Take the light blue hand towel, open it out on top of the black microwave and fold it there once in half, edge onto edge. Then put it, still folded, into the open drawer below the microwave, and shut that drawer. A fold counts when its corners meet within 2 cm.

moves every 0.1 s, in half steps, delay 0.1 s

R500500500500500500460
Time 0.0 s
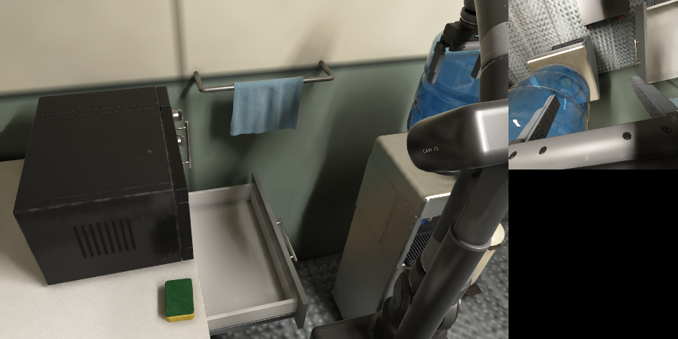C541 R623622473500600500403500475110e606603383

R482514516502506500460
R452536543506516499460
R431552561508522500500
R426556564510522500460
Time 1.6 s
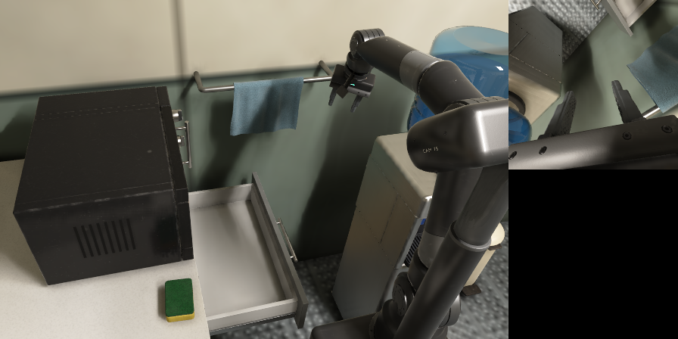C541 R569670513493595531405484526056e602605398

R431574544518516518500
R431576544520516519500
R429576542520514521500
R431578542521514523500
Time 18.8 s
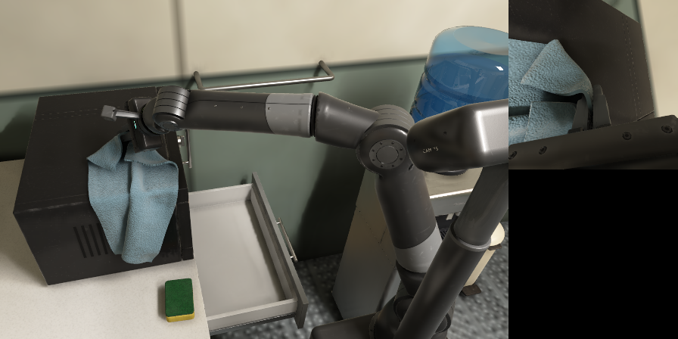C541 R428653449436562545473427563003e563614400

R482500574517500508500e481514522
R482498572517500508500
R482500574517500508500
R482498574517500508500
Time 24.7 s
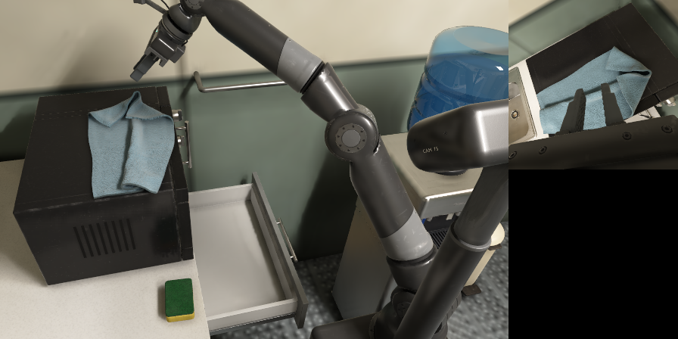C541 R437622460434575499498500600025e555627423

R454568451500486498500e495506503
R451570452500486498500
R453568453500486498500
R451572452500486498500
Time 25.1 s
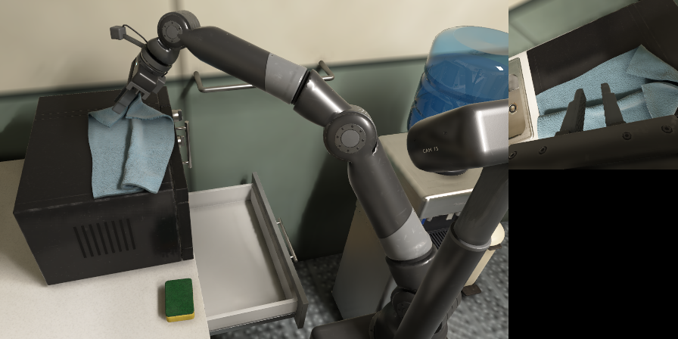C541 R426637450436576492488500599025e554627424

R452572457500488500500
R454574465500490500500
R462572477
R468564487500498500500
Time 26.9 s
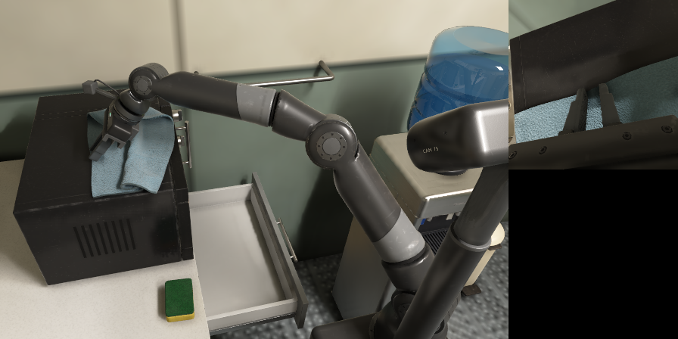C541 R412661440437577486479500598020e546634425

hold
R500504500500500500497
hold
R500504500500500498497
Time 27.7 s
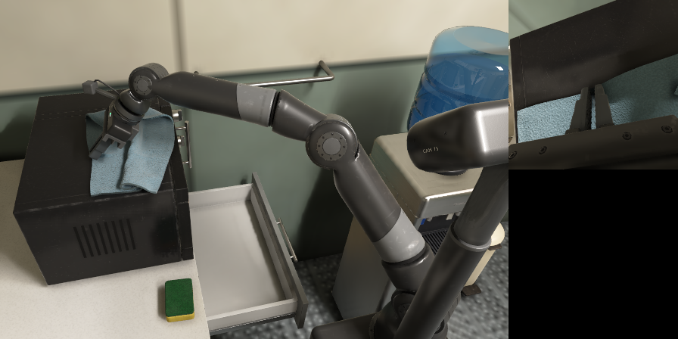C541 R412661440437577486479500598008e545634425

hold
hold
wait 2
R485494501500500498507
R469486501500500500500
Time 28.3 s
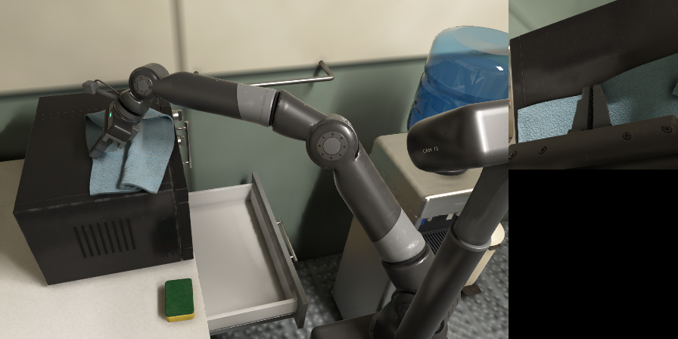C541 R412661440437576486479500598004e546634425

R459490499500500502500
R457494501499500504500
R455498500499500504500
R459500501499500504500
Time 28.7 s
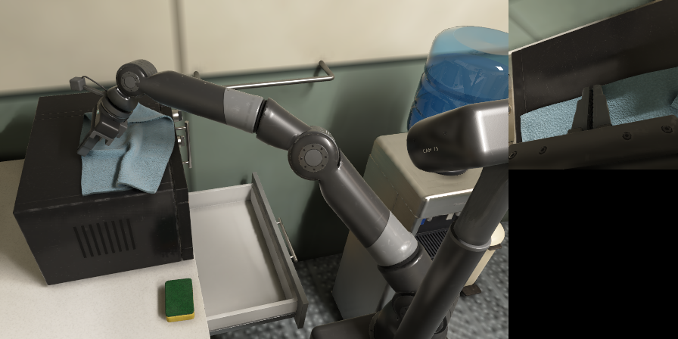C541 R405659440436576486479500598004e535642423

R473500500501500504500
hold
hold
hold
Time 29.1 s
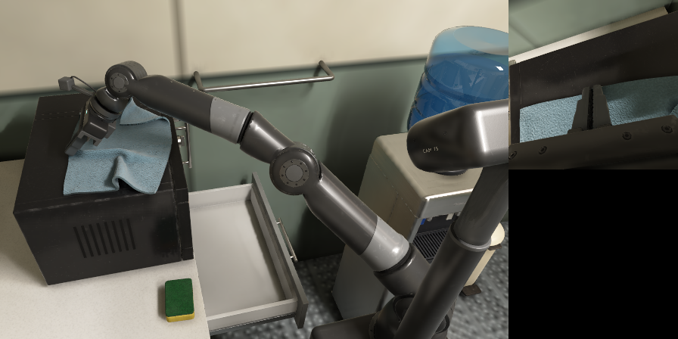C541 R399659440435574486479500598004e528649421

hold
R500500500500500500522
hold
hold
hold
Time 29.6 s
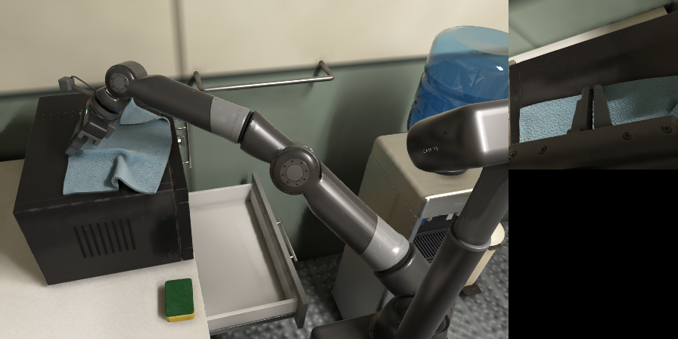C541 R399659440435574486479500598005e528649421

hold
hold
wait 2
R502498500
R506492501
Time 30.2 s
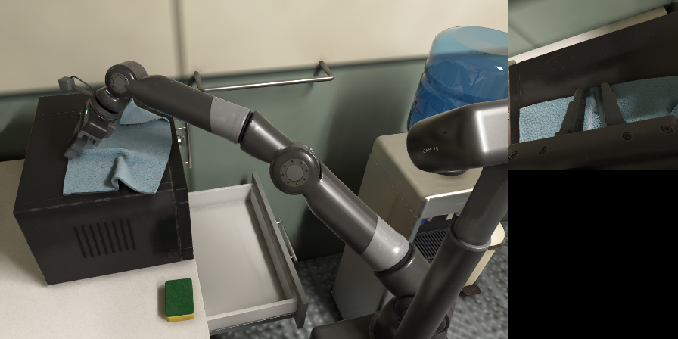C541 R399660440435574486479500598026e528649421

R510480502
R520462504
R533444509500502500500
R546432525500508502500
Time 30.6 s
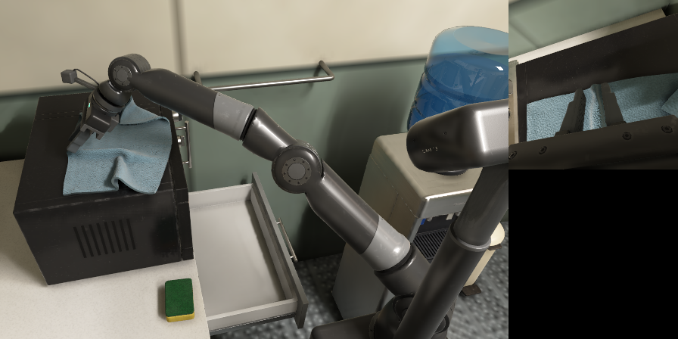C541 R402654441435574486479500598026e529648421

R553430536499512504500
R558428544499514504500
R559428546499516504500
R561430546499518504500
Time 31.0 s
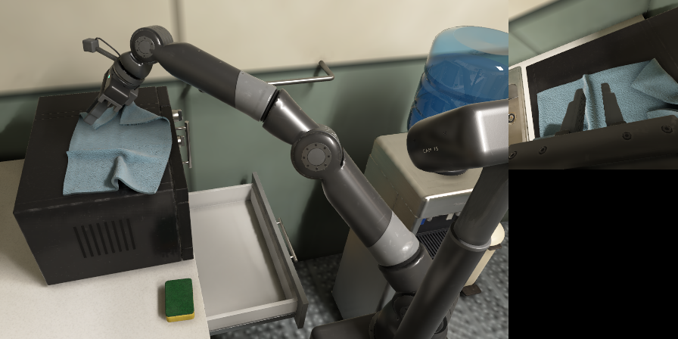C541 R412640448432573491486500599026e538639422

R561428546499516504500e549466511
R561428546501516504500
R561426548501516504500
R560426544499516504500
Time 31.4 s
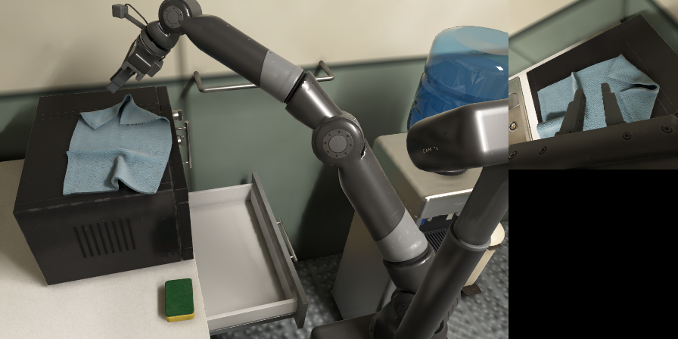C541 R425625458429570499499500600026e548631424

R556434543499516504500
R535458526
R514486511500504502500
R500500502
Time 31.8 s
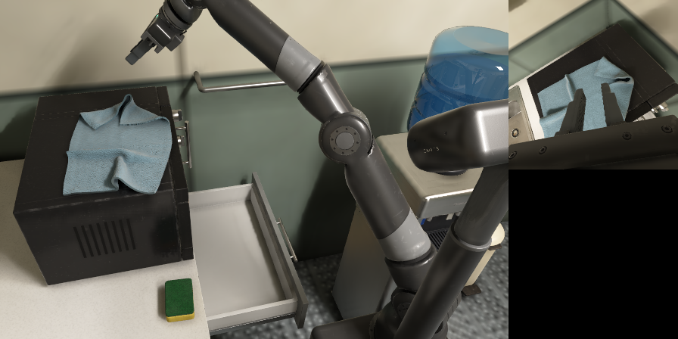C541 R436612466427568507509500600026e552629424

hold
hold
R491538512501498496500
R480576524500498492500
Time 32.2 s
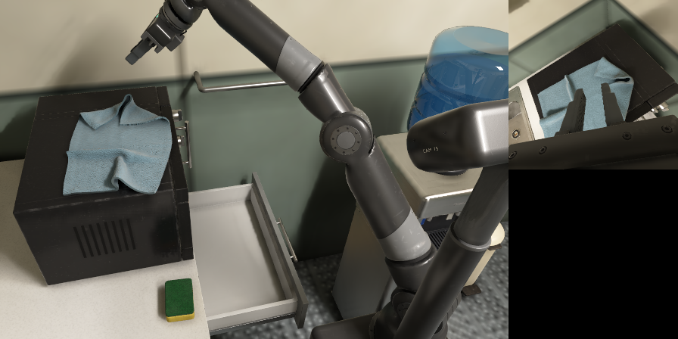C541 R436612467427568507509500600026e553628424

R477592530498498489500
R480588526500498492500
R479590530500498492500
R479590528500498492500
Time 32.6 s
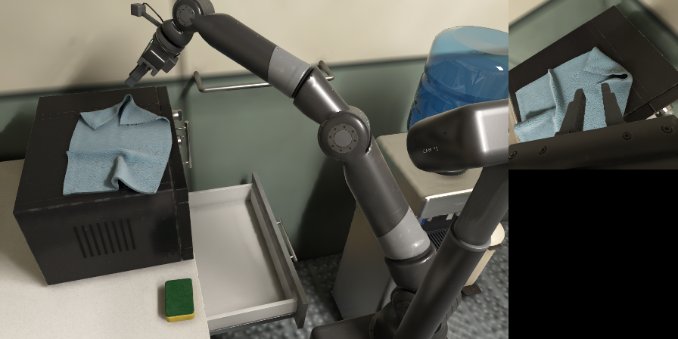C541 R431632473432573505508500600026e553630427

R474590523500498492500
R473586519499500494500
R471578512e487524520
R472564506
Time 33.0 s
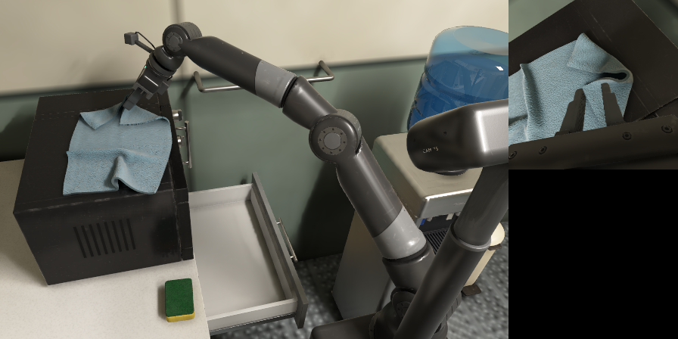C541 R426651478436577504507500600026e549635431

R479544502
R488528499
R496510501
hold
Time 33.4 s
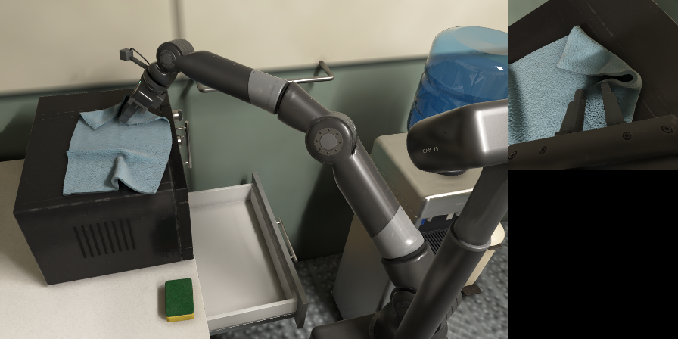C541 R422659478436576505507500600026e548638434

R500500500
hold
R500500500500500500497
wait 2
R500500500500500500497
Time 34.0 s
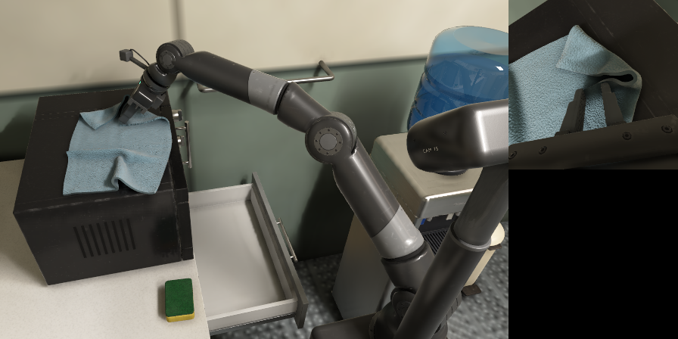C541 R422660478436576505507500600023e548638434

hold
R500500500500500500497
hold
R500500500500500500497
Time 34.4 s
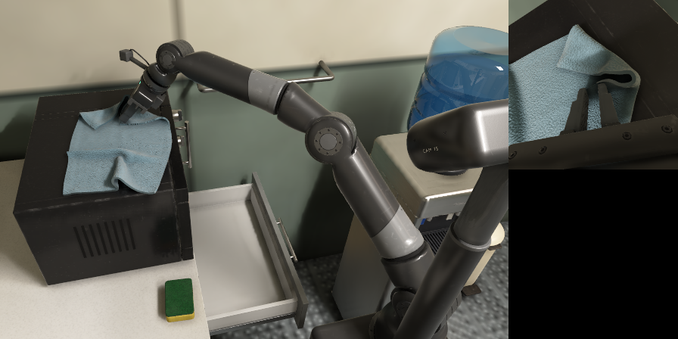C541 R422660478436576504507500600017e548638434

hold
R500500500500500500497
hold
R500500500500500500497
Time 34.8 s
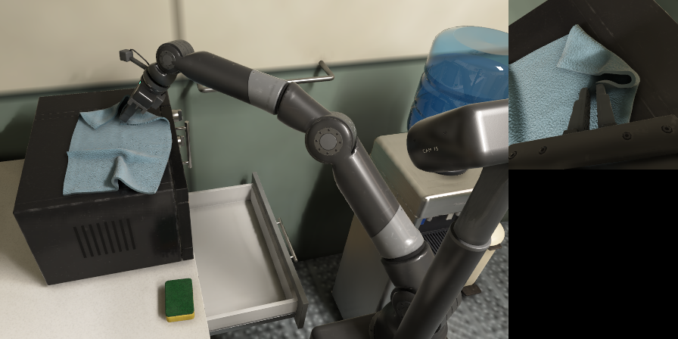C541 R422660478436576505507500600012e548638434

hold
R500500500500500500497
hold
hold
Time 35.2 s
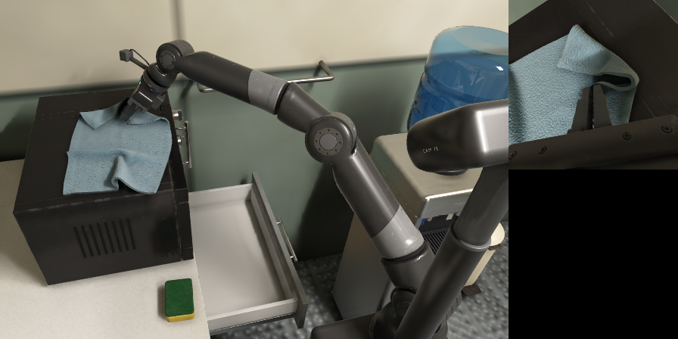C541 R422660478436576505507500600003e548638434

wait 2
R503466505
R508430512500502500500
R514418521501506504500
R519426533502508511500
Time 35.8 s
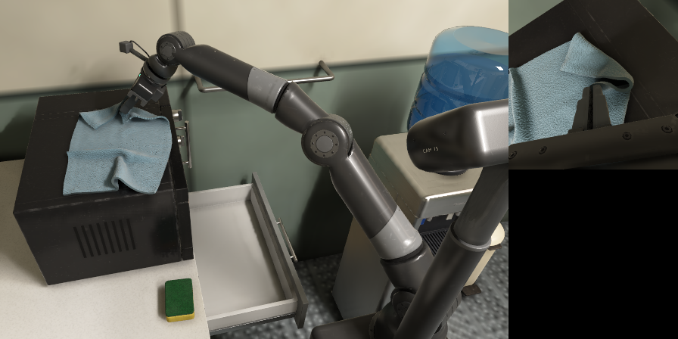C541 R422653479436576505507500600003e545640433

R527440545501512513500
R533460556502516511500
R532492558500516502500
R531522556499514494500
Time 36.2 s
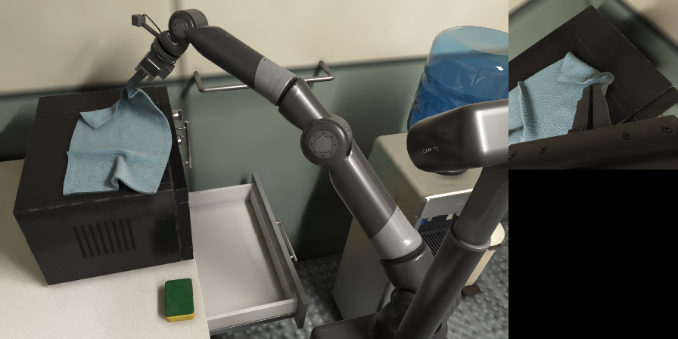C541 R428640489431571511516500599003e547639434

R521544544498510489500
R518544531498508491500
R513548525497508493500
R514544521499506496500
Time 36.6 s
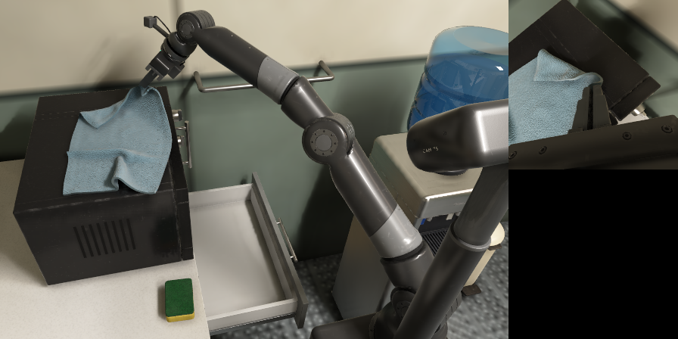C541 R433647498436575516524500597003e548641437

R508528512
hold
hold
hold
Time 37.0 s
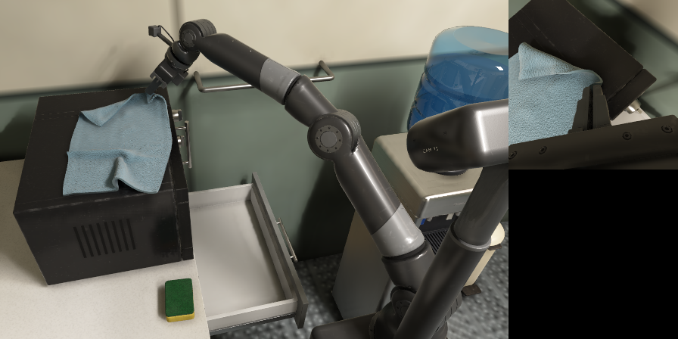C541 R434653501438576517526500596003e551639438

hold
R500500500500500500523
hold
hold
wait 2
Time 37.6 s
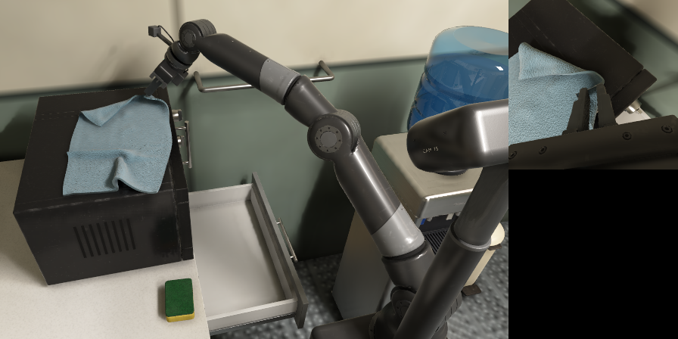C541 R434654501438576517526500596018e551639438

hold
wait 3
R502494498
R507486497
R515468495
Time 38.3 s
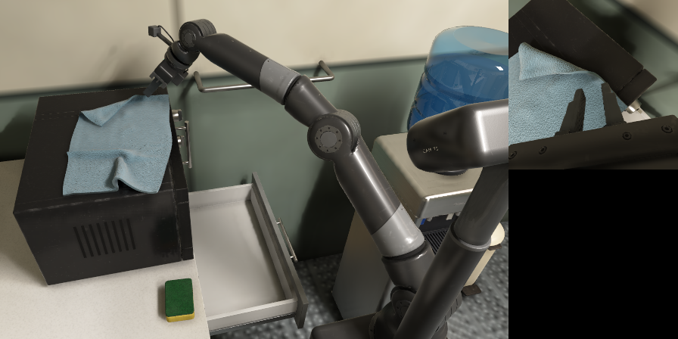C541 R434653501438576517526500596026e551639438

R525450489
R527436471500498500500
R525432454500496500500
R523432442500494502500
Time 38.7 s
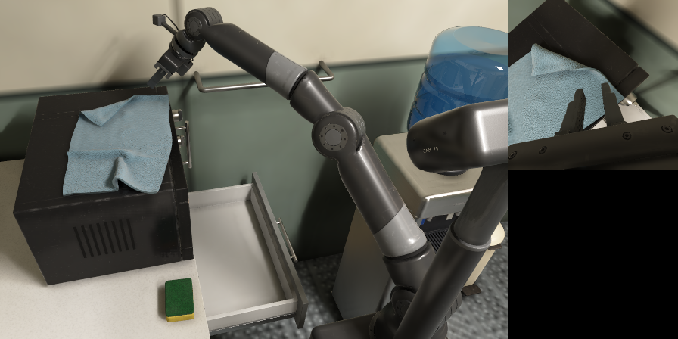C541 R439644498438576517526500597026e553636436

R523430435500492502500
R523428433502490502500
R523430431500490502500e524470475
R525430432500492502500e522474476
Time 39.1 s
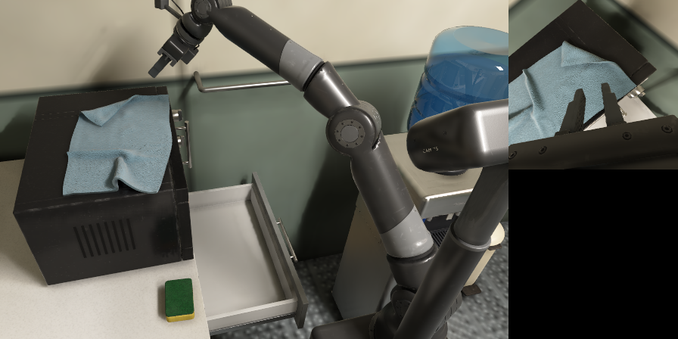C541 R444629485436575513520500598026e559627429

R523430433500492500500
R521430433502492502500
R520436437500492502500
R513458460
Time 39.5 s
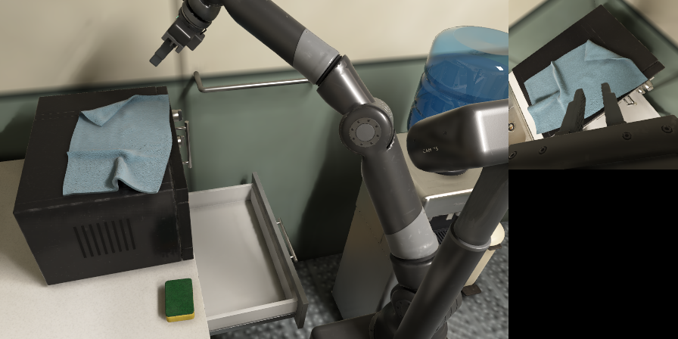C541 R449614470434575510515500599026e563622423

R503486486
hold
hold
R470532508
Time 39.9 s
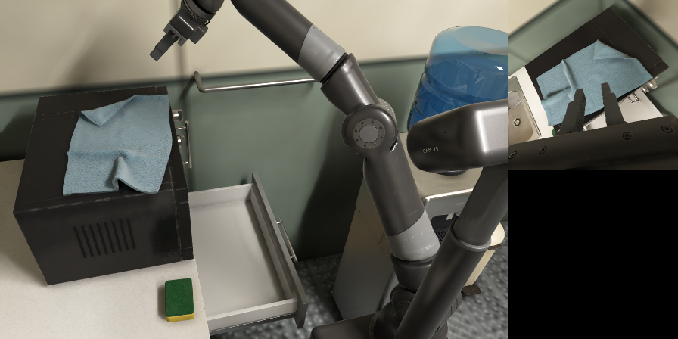C541 R450608465434574508513500599026e562621421

R438562513502500502500
R421578515
R427570515501500504500
R424576518
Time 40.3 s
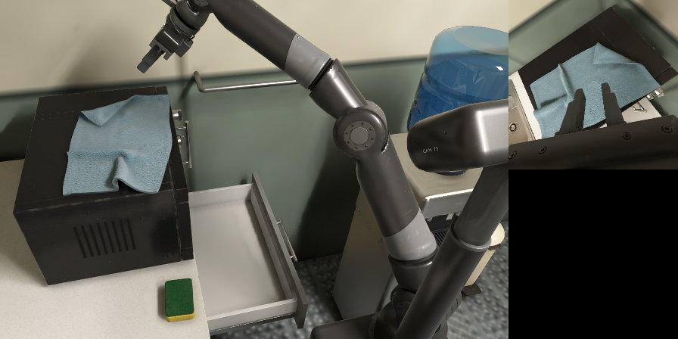C541 R440619467433574509512500599026e557625423

R425574516
R423576514500500502500
R427572517501500504500
R427574515
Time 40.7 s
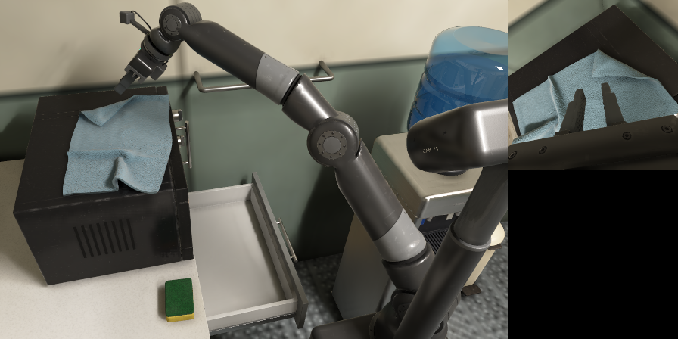C541 R426633470432573508512500599026e546635426

R430576513
R440578511
R453572508
R470552506502502502500
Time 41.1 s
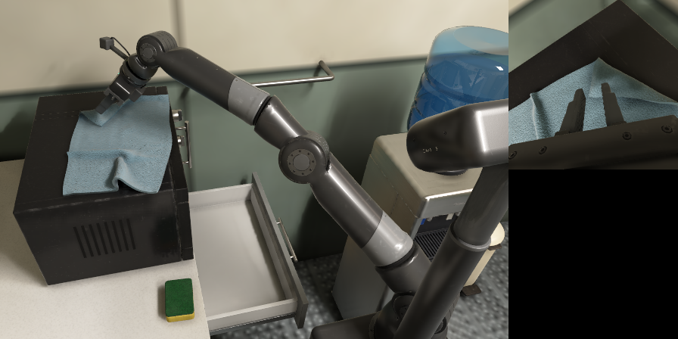C541 R409652473431572508512500599026e533648428

R483532502
R494510501
hold
hold
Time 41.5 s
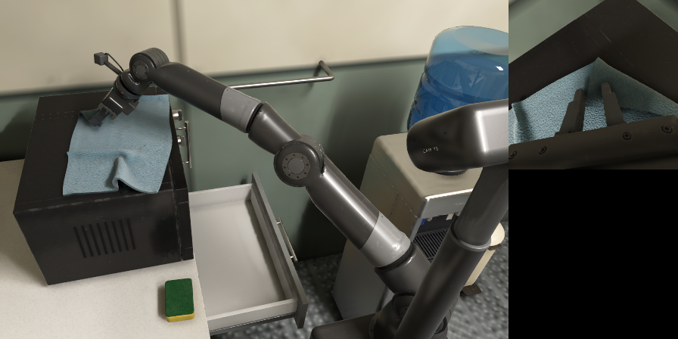C541 R404660474431571509513500599026e531651429

hold
R500500500
R500500500500500500497
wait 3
R500500500500498500497
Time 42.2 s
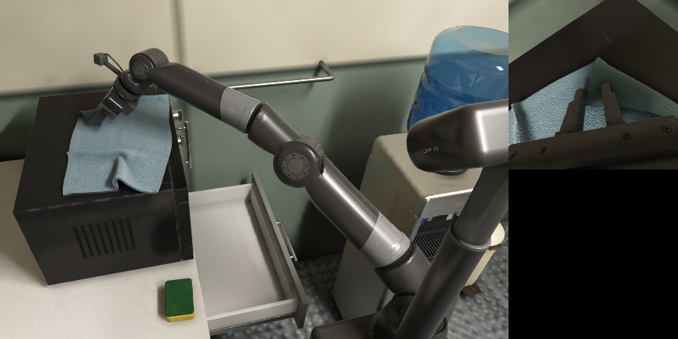C541 R404660474431571509513500599023e531651428

R500500500500498500497
hold
R500498500500500500497
hold
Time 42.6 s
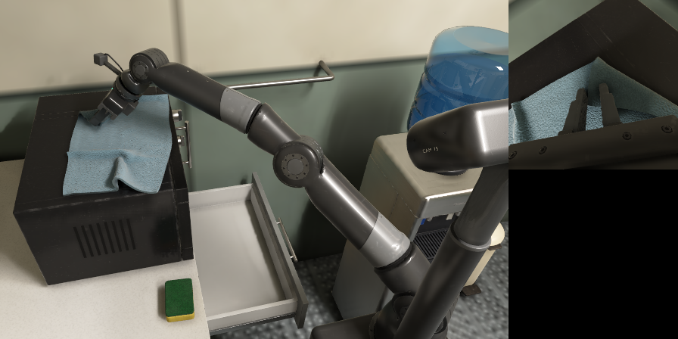C541 R404660474431571509512500599018e531651429

R500500500500500500497
hold
R500500500500500500497
hold
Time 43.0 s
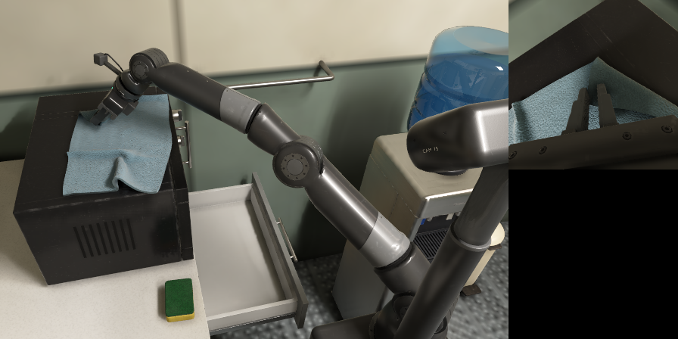C541 R404660474431571509512500599012e531651429

R500500500500500500497
hold
R500498500500500500497
hold
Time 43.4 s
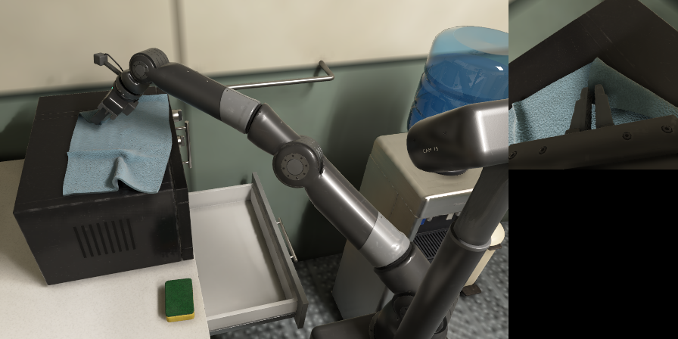C541 R404660474431571509512500599004e531651429

R500500498
hold
hold
hold
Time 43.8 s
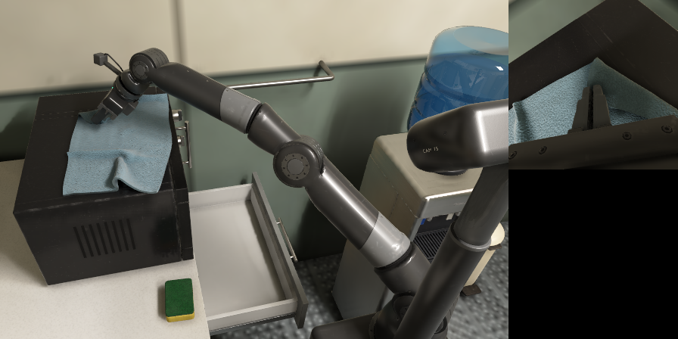C541 R404660474431571509512500599004e531651429

R495466513501502515500
R490432526504504530500
R485426542504506536500
R477444550506506536500
R472468559506506536500
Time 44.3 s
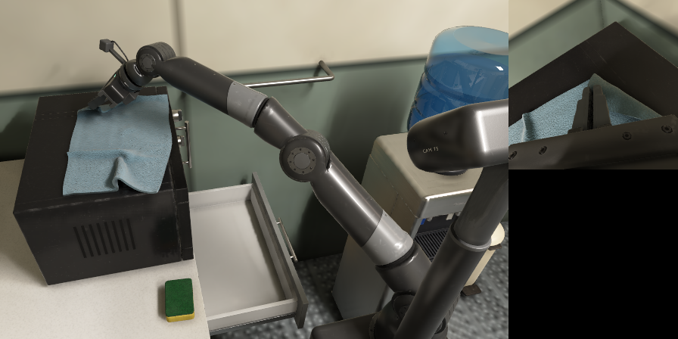C541 R402649479420559512515500599004e535648430

R472486563507508534500
R472510561504508528500
R476524554503506521500
R479528547504506519500
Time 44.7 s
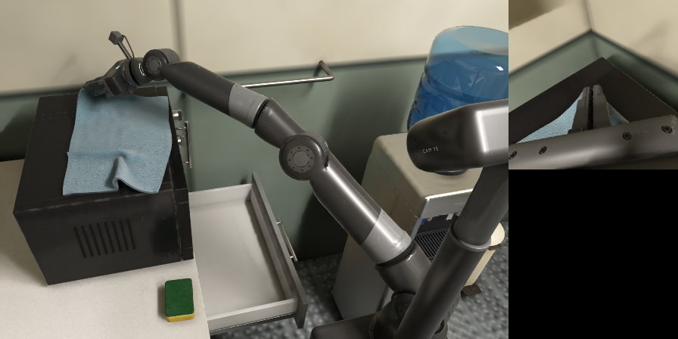C541 R397646492409538519520500598004e535653436

R483524539504506517500
R490514525
hold
R498498500
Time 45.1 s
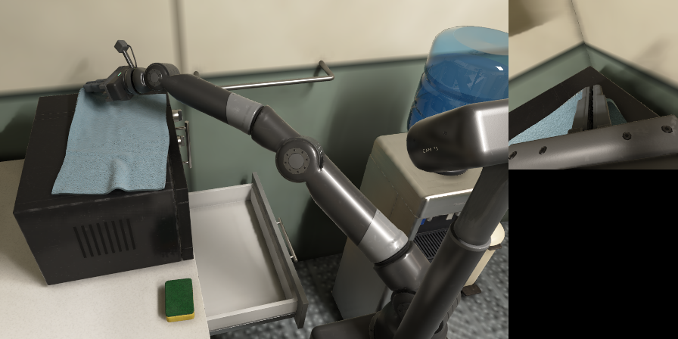C541 R393651500407528523523500597004e534659439

hold
hold
hold
R500500500500500502522
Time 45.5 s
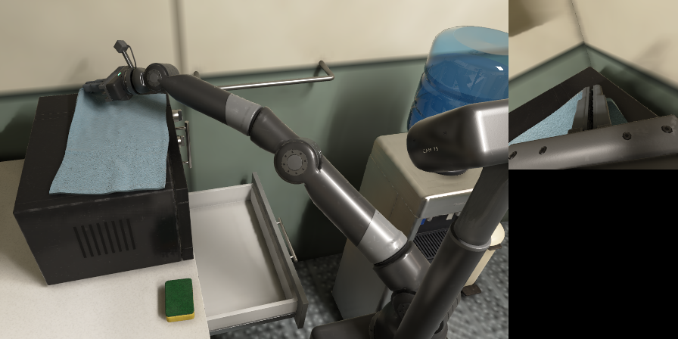C541 R393651500406527523523500597004e533659439

hold
hold
hold
hold
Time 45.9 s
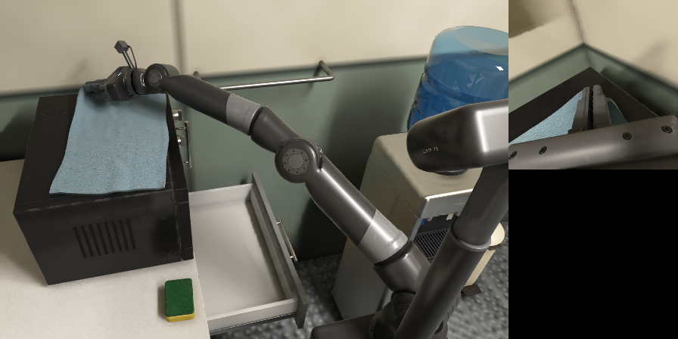C541 R393651500406527523523500597007e534659440

hold
hold
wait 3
R502498500
R509492498e513492507
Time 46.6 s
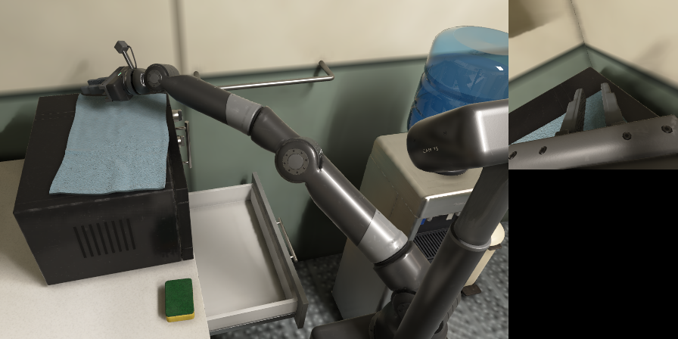C541 R393651500406527523523500597026e534659440

R517484496
R533472491500500498500
R549462482
R564450471498498489500
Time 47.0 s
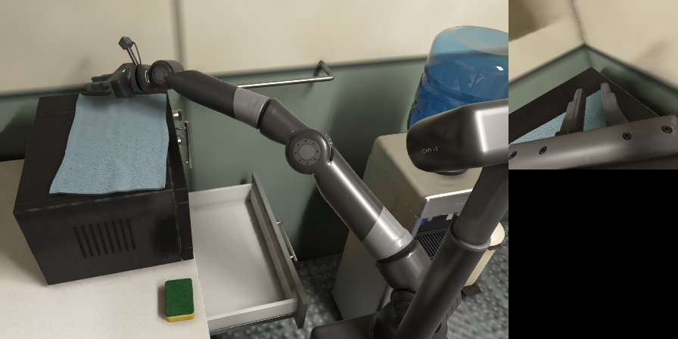C541 R398647498406527523524500597026e539653441

R569448456496496481500
R571446446495494476500
R574446445495494474500
R576444445495494474500
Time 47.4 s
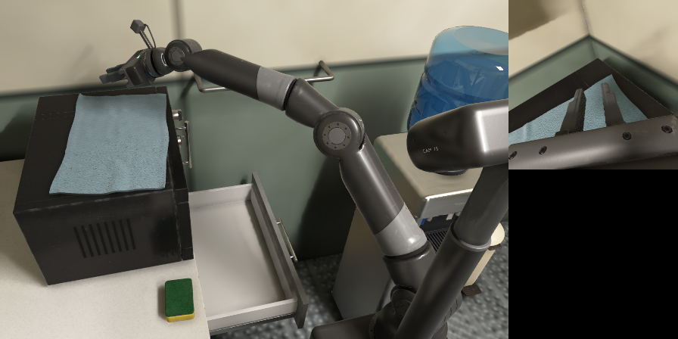C541 R413636489410540519520499598026e553636436

R576444445495494474500
R576446445495494474500e533464470
R574444443495494474500
R576444445495494474500
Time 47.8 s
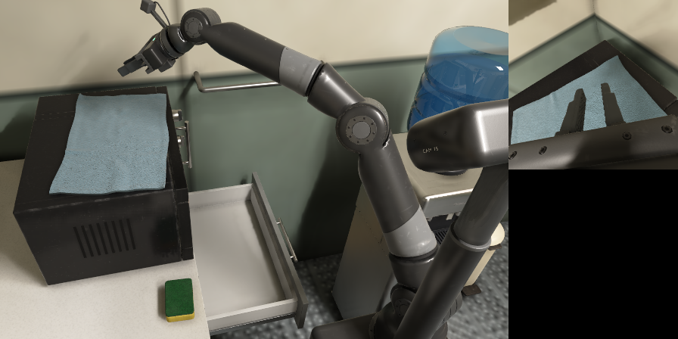C541 R429624477418556514516499599026e562626428

R576444443495494474500
R576444443495494474500
R574444443495494474500
R554460461496496483500
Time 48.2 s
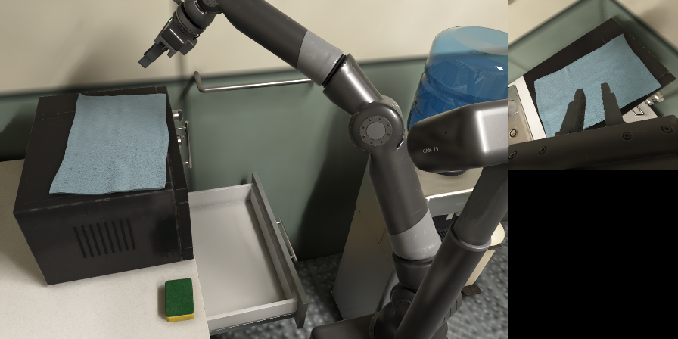C541 R445612465429570509512499599026e566620422

R524484483498498491500
hold
R498500500
hold
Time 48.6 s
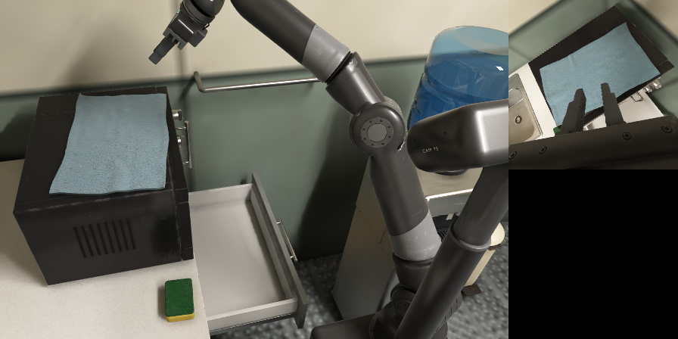C541 R450608461434574507511500599026e565619419

hold
R500530502500494500500
R501572506500486498500
R504594509500484498500
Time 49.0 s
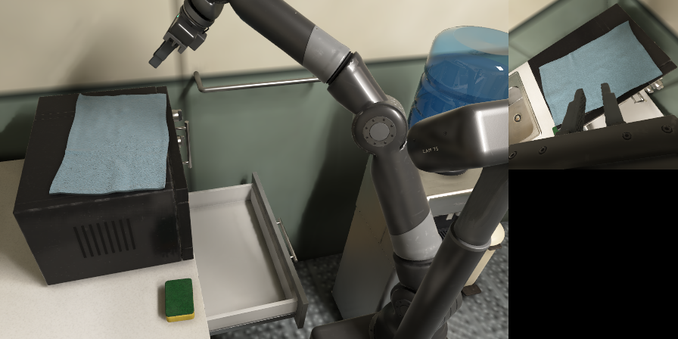C541 R450613461434575505508500600026e566619420

R503598507498482498500e544492516
R505600507498482498500e532498521
R502600509498482498500e524502522
R499596504500484498500e516504520
